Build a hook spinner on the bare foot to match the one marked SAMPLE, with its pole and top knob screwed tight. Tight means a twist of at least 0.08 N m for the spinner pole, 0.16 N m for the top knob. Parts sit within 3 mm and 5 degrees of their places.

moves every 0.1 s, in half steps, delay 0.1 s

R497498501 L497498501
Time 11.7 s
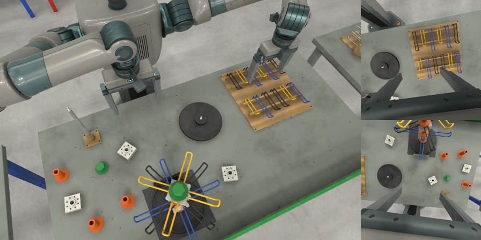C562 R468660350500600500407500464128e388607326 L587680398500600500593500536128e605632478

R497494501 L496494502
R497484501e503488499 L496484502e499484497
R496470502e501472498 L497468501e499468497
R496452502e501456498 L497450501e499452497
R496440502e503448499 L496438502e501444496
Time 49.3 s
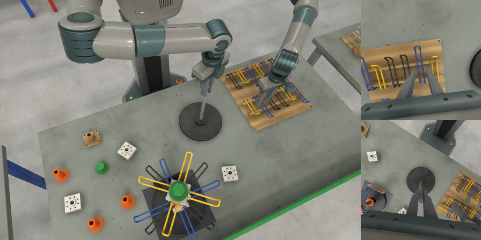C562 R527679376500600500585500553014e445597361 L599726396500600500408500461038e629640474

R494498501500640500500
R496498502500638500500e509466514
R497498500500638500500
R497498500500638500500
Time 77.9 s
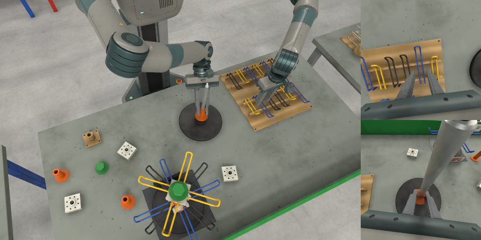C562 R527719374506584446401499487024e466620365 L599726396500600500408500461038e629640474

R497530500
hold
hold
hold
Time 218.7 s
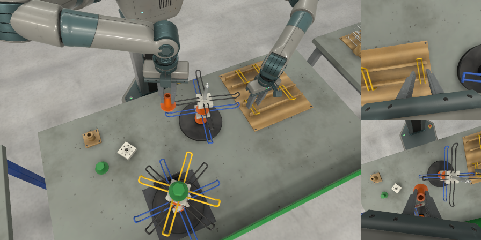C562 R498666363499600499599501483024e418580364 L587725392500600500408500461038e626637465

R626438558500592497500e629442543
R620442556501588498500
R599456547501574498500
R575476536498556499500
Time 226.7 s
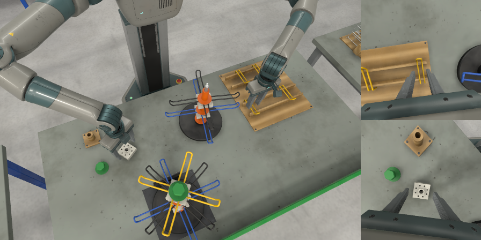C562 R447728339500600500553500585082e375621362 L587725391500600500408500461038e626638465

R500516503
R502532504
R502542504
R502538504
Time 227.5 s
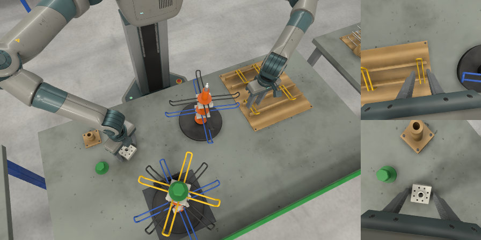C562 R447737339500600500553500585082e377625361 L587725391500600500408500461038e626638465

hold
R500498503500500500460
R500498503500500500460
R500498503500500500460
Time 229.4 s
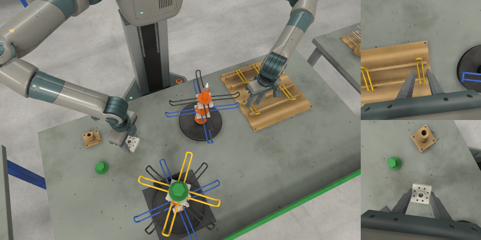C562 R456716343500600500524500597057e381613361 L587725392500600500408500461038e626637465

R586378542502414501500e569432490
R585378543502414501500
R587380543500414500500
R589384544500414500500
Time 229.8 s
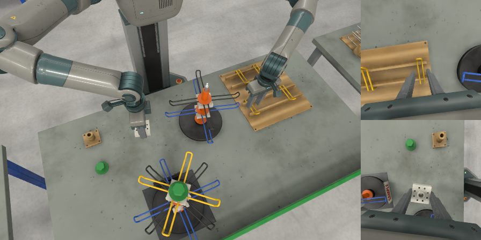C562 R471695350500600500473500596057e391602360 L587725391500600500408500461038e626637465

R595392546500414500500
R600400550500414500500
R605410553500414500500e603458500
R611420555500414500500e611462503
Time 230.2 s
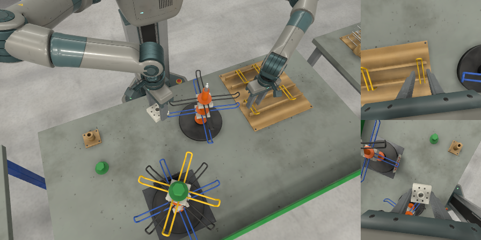C562 R488677358500600500428500570057e406593359 L587725392500600500408500461038e626637465

R618430558500414500500e620472505
R624438560500414500500e627482508
R626446561500416500500e629490512
R622454560501418498500e626494517
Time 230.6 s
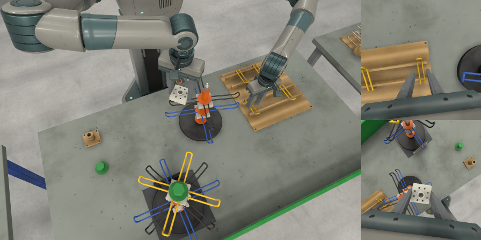C562 R509665368500600500403500525057e428588361 L587725392500600500408500461038e626637465

R601470551501432498500
R575484539501448498500
R542500523500470497500
R517508510
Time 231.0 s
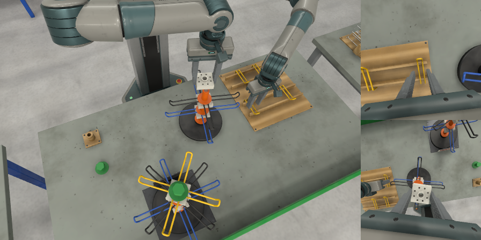C562 R527660376499600501401499486057e443589364 L588725392500600500408500461038e626637465

R502508504
R499504502500498500500
hold
hold
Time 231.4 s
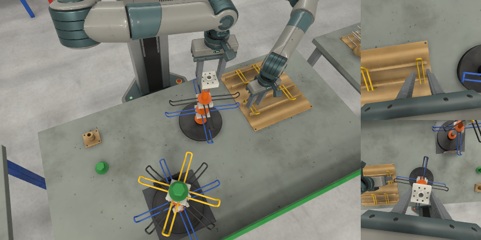C562 R528662377500600500402500482057e444590363 L587725392500600500408500461038e626637465

hold
hold
hold
R494498501
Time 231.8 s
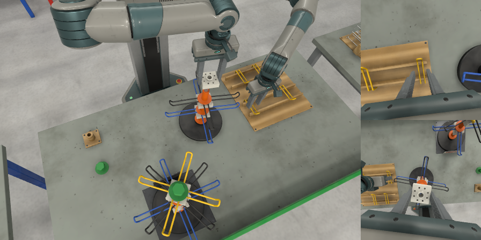C562 R528662377500600500402500482057e444590363 L588725392500600500408500461038e626637465

R493498500
hold
R494498501
hold
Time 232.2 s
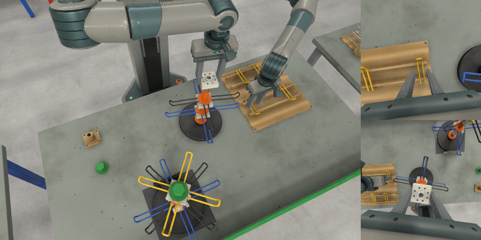C562 R527662376500600500402500482057e443590363 L588725392500600500408500461038e626637465

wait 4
R496502502
R494510501
R494520501
R496528499
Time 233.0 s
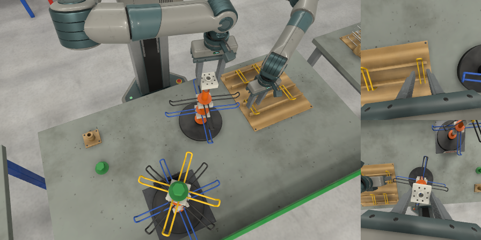C562 R527664377500600500402500482057e443591363 L588725392500600500408500461038e626637465

R497532500
R497536500
R496536502
R496532502
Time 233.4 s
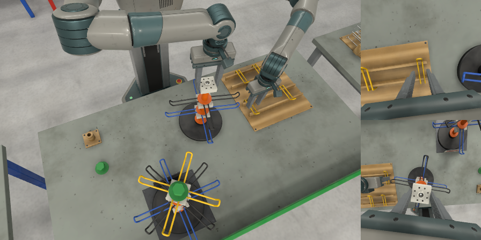C562 R527670376500600500402500482057e444594362 L588725392500600500408500461038e626637465

R496524502
R497516500
hold
hold
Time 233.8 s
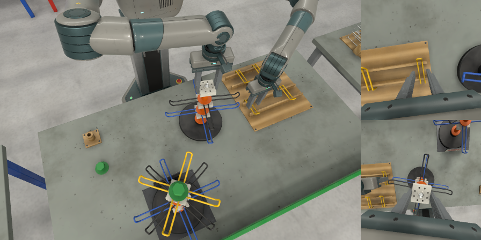C562 R527674376500600500402500482057e444596361 L588725392500600500408500461038e626637465

hold
R496498502498500499525
hold
hold
hold
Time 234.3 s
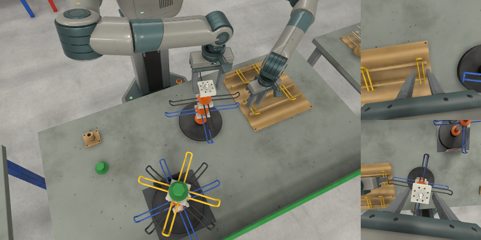C562 R527674376500600500402500482082e444596361 L588725392500600500408500461038e626637465

R499496502
R499486502 L499506502
R496472499 L499514502
R487452491 L499528502
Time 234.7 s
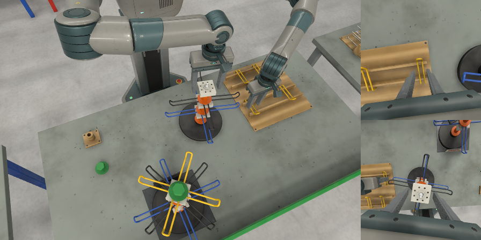C562 R527672376500600500402500482082e444595361 L588727392500600500408500461038e626638465

R476438475e475470504 L496538502
R453436449500498500500e451474499 L496534502
R432444424e429484493 L497524500
R412462410e413500487
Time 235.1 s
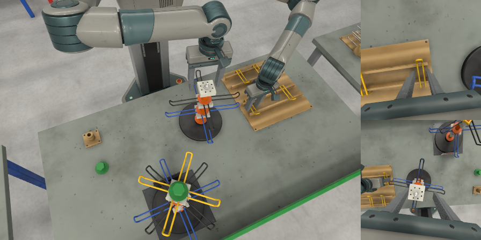C562 R521662369500600500402500481082e435591361 L588732392500600500408500461038e625641464

R402478407500498500497e410512485 L497504500500500500462
R397500414500496500497e407520485
R393520423e406528487
R390540433499496502500e407536490
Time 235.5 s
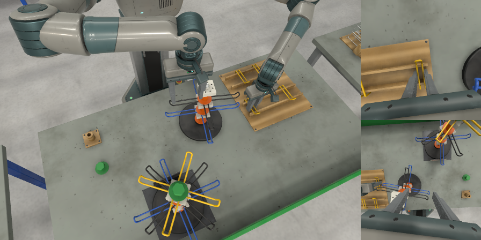C562 R504661353501600500402501480079e418593359 L588733392500600500408500461021e625641465

R389558442499496502495e403546492
R386576450e403554494
R385586454500498500500e402558499
R384592459500498500500e404562503
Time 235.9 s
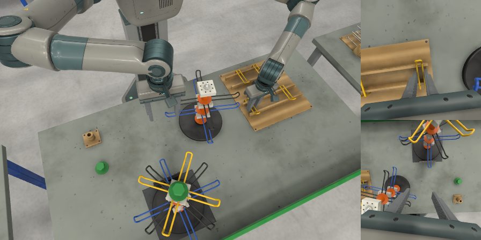C562 R485673343500600500403500478074e400601358 L588733392500600500408500461021e625641465

R383594460500496500495e405562508
R385594462e409558513
R384594463499496502497
R385594462
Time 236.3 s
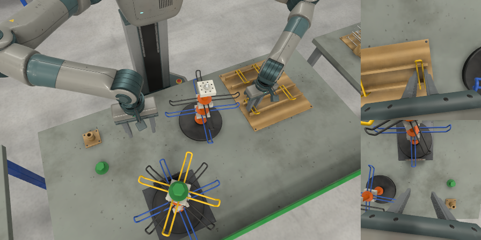C562 R465690336500600500403501476066e383611360 L587733392500600500408500461021e625641465

R385594462499498502497
R386594460500498500500
R385596462500496500497e433548528
R385594462e440542528
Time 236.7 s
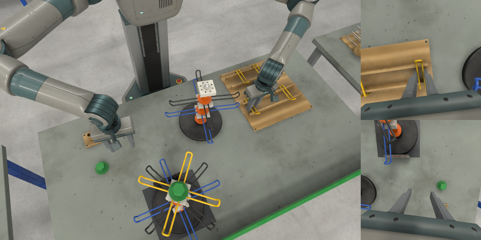C562 R445706329500600501403500474060e369621365 L587733392500600500408500461021e625641465

R389592462
R398582467497498500500
R413570470497498500500
R436550479
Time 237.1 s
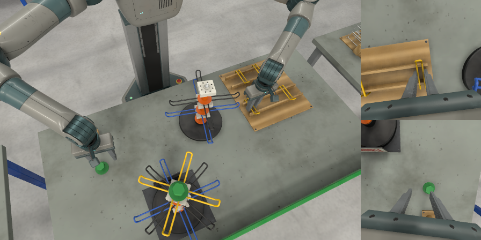C562 R427722322500600500404500473060e361628370 L587733392500600500408500461021e625642465

R458532487499498502497
R477516494499498502497
hold
hold
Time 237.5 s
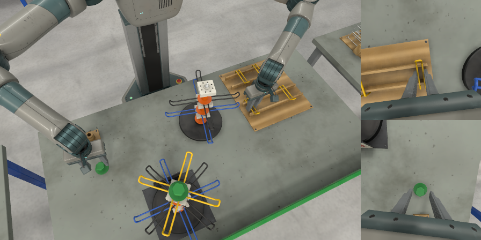C562 R421726320500600500404500471057e359630371 L587733392500600500408500461021e625642464

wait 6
R505496503
hold
R505496503
hold
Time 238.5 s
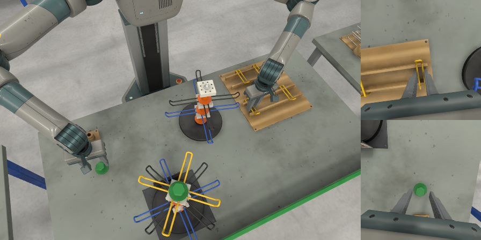C562 R422726320500600500404500471057e359630371 L587733392500600500408500461021e625642464

hold
hold
L500488503
L499472502
L496442499500492500500
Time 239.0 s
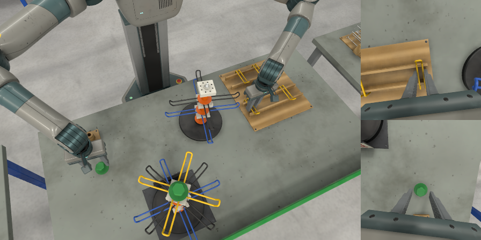C562 R422726320500600500404500471057e359630371 L587732392500600500408500461021e625641465

L491416499500484500500
L484390498500468500500e500446490
L475374497500454500500
L470362493500442500500
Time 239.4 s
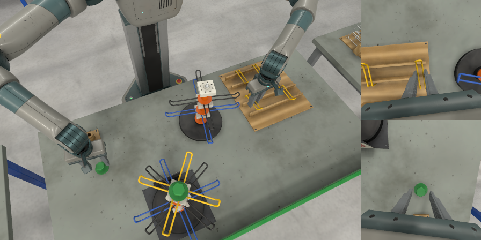C562 R422726320500600500404500471057e359629371 L586718391500600500414500450021e626633465

L464360492500436500500
L458364490502434501500
L449370488502432501500e478432462
L437380485502432501500
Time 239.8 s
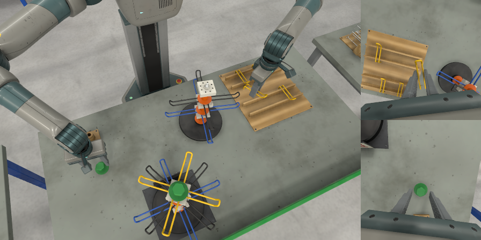C562 R422726320500600500404500471057e359629370 L579694389500600499439499421021e624622461

L425390481501432498500
L410402477500432500500
L399414472500432500500
L391426471500434500500
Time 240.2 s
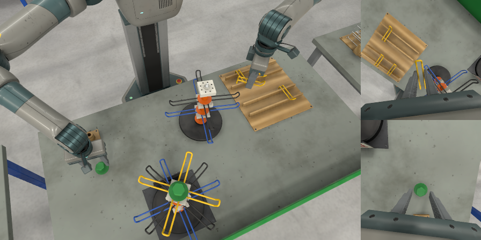C562 R422726320500600500404500471057e359629370 L566675385500600500476500403021e617610451

L386438470502438501500
L403460474500448500500
L427480482500460500500
L459498492499476502500
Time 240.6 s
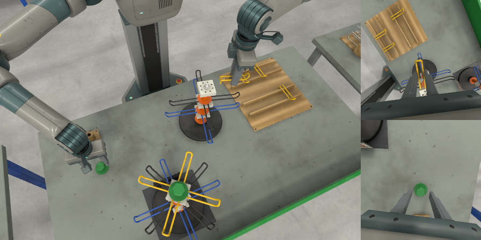C562 R422726320500600500404500471057e359629370 L547666380501600500511500401021e606604439

L482506497
L496508502
hold
hold
